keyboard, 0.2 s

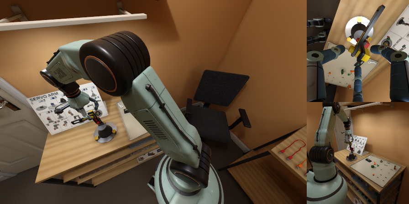R -364 474 344, 0 100 2, -41 -2 91, 62, tips 0 -40 146, 33 20 146, -33 19 147. Base. Head -48 48. Camera 1553, 0 74 67, 100 0 0

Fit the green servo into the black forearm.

> r17
